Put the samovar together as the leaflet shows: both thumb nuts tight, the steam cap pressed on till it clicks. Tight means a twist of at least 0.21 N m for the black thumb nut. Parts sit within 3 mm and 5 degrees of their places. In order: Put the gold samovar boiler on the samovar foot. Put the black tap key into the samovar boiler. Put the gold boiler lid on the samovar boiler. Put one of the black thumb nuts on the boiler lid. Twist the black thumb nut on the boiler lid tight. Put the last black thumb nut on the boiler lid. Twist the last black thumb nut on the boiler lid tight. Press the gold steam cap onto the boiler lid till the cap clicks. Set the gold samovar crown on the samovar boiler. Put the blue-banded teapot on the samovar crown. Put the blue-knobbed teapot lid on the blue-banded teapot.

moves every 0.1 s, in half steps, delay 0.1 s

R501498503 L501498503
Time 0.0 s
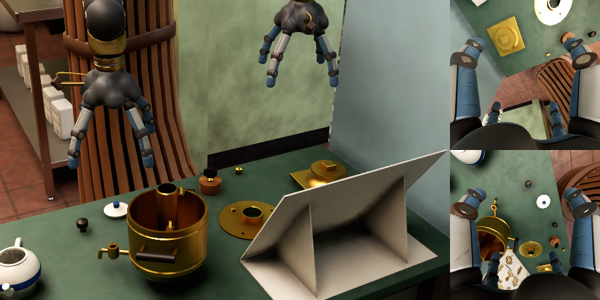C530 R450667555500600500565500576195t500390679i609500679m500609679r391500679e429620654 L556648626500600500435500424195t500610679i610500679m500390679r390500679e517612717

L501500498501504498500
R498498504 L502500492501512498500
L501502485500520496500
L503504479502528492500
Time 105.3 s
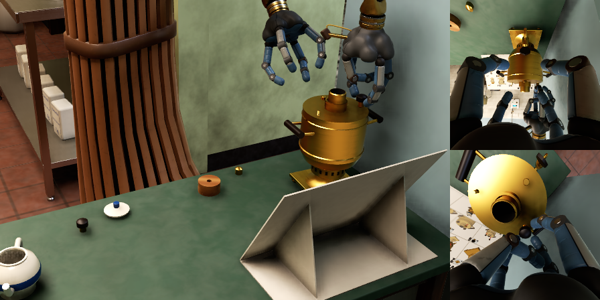C530 R597660614500600500590500544000t500534621i529500679m500532678r470500679e504587663 L561661655530568433544553573095t500557679i557500678m500443679r443500679e468614779

R496500498501410498500t500500501
R497498501500444500500t500500502
Rt500500501
R497498501t500500499
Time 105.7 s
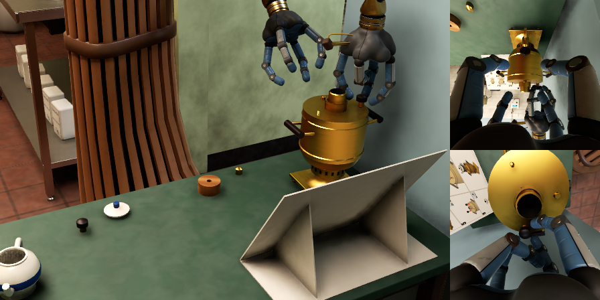C530 R597660614500600500549500587000t500534623i529500679m500532678r470500679e502588659 L561661655530568433544553573095t500557679i557500678m500443679r443500679e468614779

hold
Ri496500500r504500500
hold
Rt500500501i496500500r504500500
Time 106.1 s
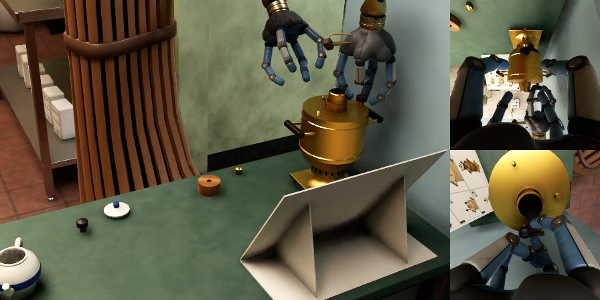C530 R597660614500600500548500588000t500534622i529500679m500532678r471500679e502588659 L561661655530568433544553573095t500557679i557500678m500443679r443500679e468614779

Rt500500502i496500500r504500500
Rt500500501i496500500r504500500
Rt500500499i496500500r504500500
Ri496500500r504500500
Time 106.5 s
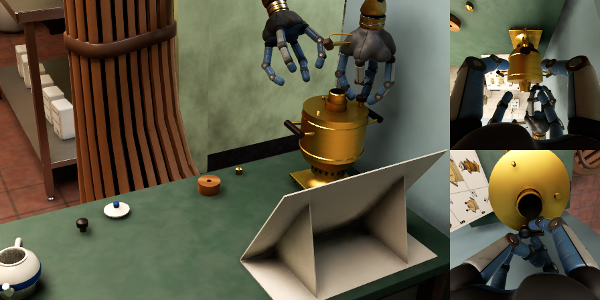C530 R597660614500600500548500588000t500534623i524500679m500532678r476500680e502588659 L561661655530568433544553573095t500557679i557500678m500443679r443500679e468614779

Ri496500500r504499500
Rt500499498i496500500r504499500
Rr504499500
Rt500500498i496499500r505499499
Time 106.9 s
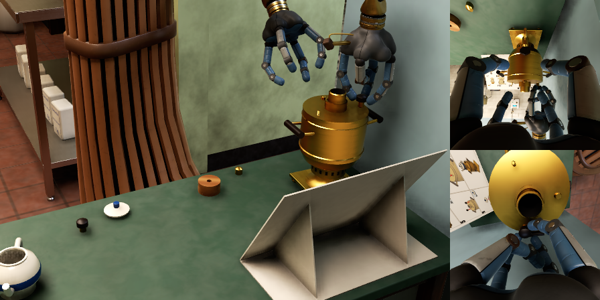C530 R597660614500600500548500588000t500534621i521500680m500532678r477500681e502588659 L561661655530568433544553573095t500557679i557500678m500443679r443500679e468614779

Rt500500499i495499499r508499497
Ri493499498r509499496
R496500500500506500500t500500501i491500496r509500496
R496500500500534500500
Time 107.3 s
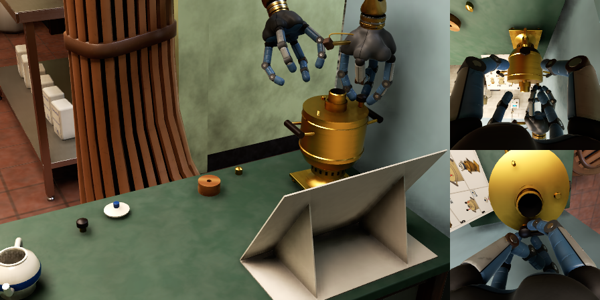C530 R597660615500600500549500587000t500534619i520500681m500532678r478499682e502588659 L561661655530568433544553573095t500557679i557500678m500443679r443500679e468614779

R497502501500564500500e512488512
R497500501500578500500
R498500499500580500500
R496500498500580500500
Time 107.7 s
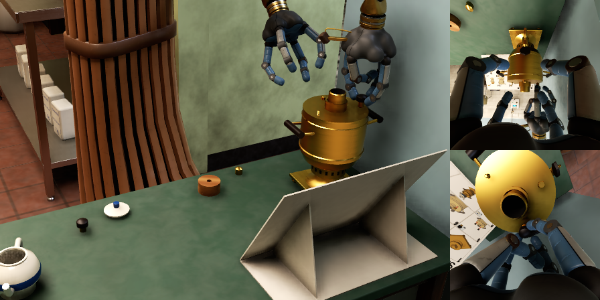C530 R597660615500600500584500555000t500534621i520498681m500532678r478502681e503587662 L561661655530568433544553573095t500557679i557500678m500443679r443500679e468614779

R496500498500580500500
R496500498500582500500t500500499e513486515
R498500499500582500500r508498497
R498500499500580500500t500500501i492501497r507498497
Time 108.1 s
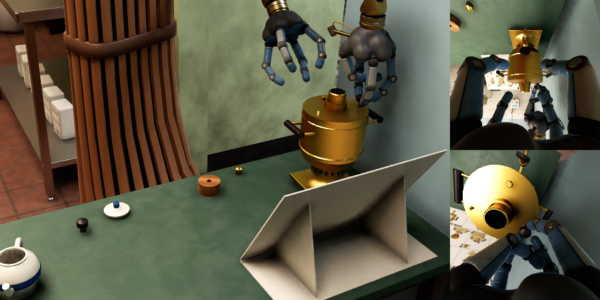C530 R597660614500600501600500496000t500534620i520498681m500532678r478502681e505585665 L561661655530568433544553573095t500557679i557500678m500443679r443500679e468614779

R496500498500578500500t500500502r506499497
R496500498500580500500
R496500498499576502500i492502496
R496500500499546502500
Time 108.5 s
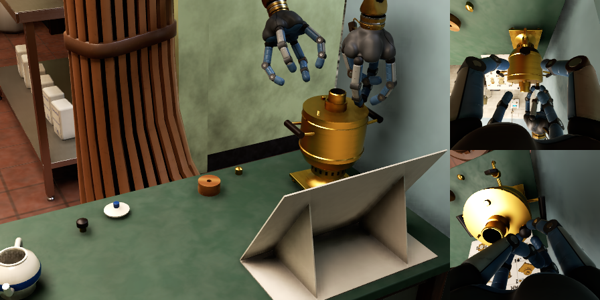C530 R597660614500600501580500439000t500534622i520498681m500532678r478502681e507583668 L561661655530568433544553573095t500557679i557500678m500443679r443500679e468614779

hold
hold
R495500497498500499500t500500498i504500500r496500500
Rt500500499
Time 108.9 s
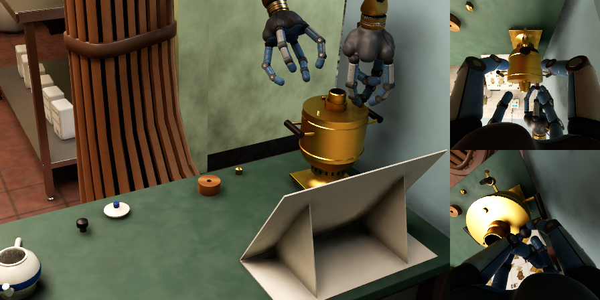C530 R597660614500600501571501430000t500534621i521498681m500532678r478503681e508582668 L561661655530568433544553573095t500557679i557500678m500443679r443500679e468614779

Ri504500500
Rt500500502i504500500r496500501
Ri504500500
Ri504501500r498499500
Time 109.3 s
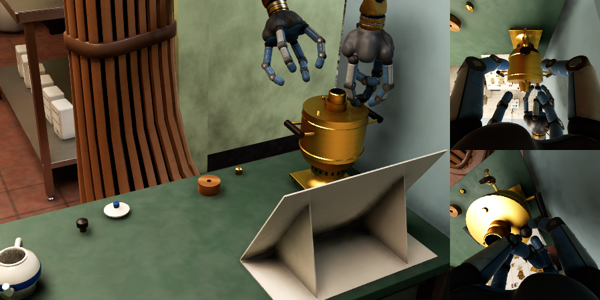C530 R597660614500600500571500429000t500534622i526498681m500532678r473503681e507583668 L561661655530568433544553573095t500557679i557500678m500443679r443500679e468614779

R497496501t500500498i503501500r497498500
Ri503502499r496498500
hold
Ri501501499r498499499
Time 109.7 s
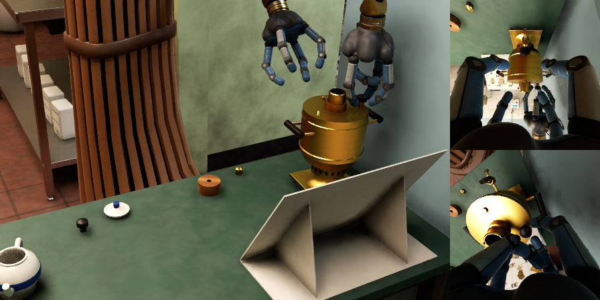C530 R597660614500600500571500429000t500534620i530499680m500532678r470501681e507583669 L561661655530568433544553573095t500557679i557500678m500443679r443500679e468613779

hold
Rt500500501
R497498501500494500500t500500502r501500498
R497498501500458500500e503498493
R496498498500422500500r501500499
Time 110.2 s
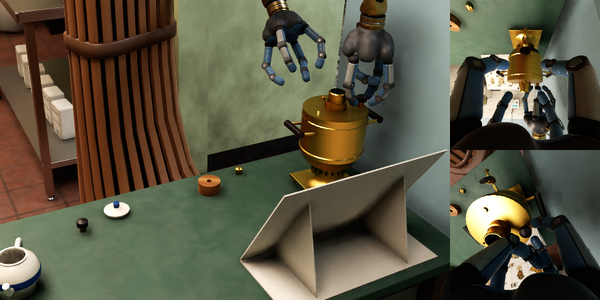C530 R597660614500600500572500431000t500534621i530500679m500532678r469500680e507583669 L561661655530568433544553573095t500557679i557500678m500443679r443500679e468613779

R496498498501406498500
R496498500501404498500
R497498501500404500500t500500501
R497500501500404500500e498502481
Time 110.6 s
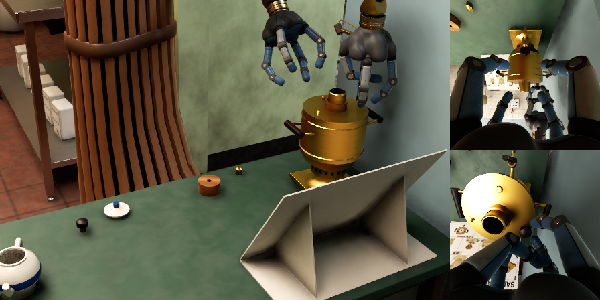C530 R597660614500600500599500490000t500534622i530500679m500532678r470500679e505585666 L561661655530568433544553573095t500557679i557500678m500443679r443500679e468614779

R497498501500404500500t500500499
R497498501500404500500t500500499
R496498500500404500500
R496500498501412498500
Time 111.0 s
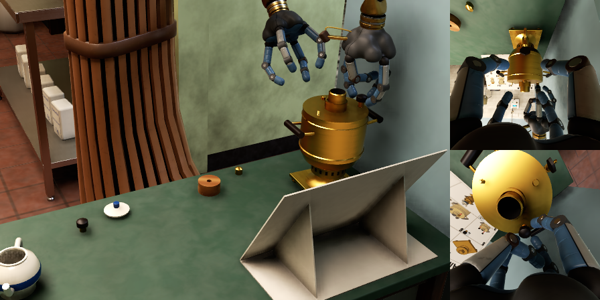C530 R597660615500600500580501560000t500534622i530500679m500532678r470500679e503587662 L561661655530568433544553573095t500557679i557500678m500443679r443500679e468613779

R498498499503446499500t500500501
R497498501502482501500t500500502
R497498501500498500500t500500501
Rt500500499
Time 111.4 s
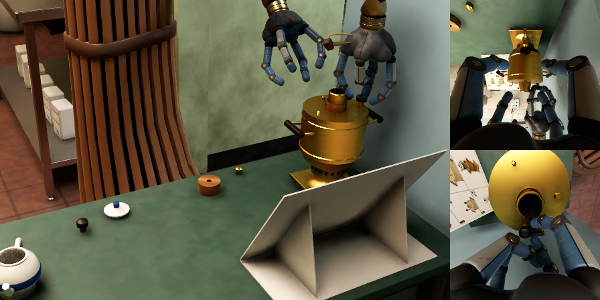C530 R597660615499600500548500588000t500534623i530500679m500532678r470500679e502588659 L561661655530568433544553573095t500557679i557500678m500443679r443500679e468613779

Ri496500500r504500500
hold
Ri496500500r504500500
Rt500500501i496500500r504500500
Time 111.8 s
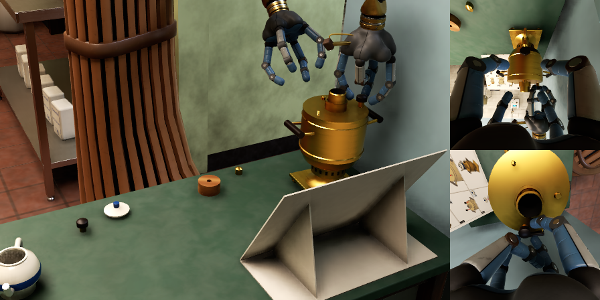C530 R597660615500600500548500588000t500534622i528500679m500532678r473500679e502588659 L561661655530568433544553573095t500557679i557500678m500443679r443500679e468613779

Rt500500502i496500500r504500500
Rt500499500i496500500r504500500
Rt500500499i496500500r504500500
Rt500500498i496500500r504500500
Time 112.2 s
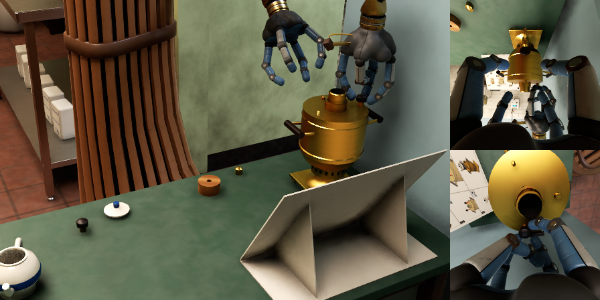C530 R597660615500600500548500587000t500534623i523500680m500532678r476500679e502588659 L561661655530568433544553573095t500557679i557500678m500443679r443500679e468613779

Ri495500499r504500500
hold
Rt500500501i495501499r504499500
Ri494501498r505499499
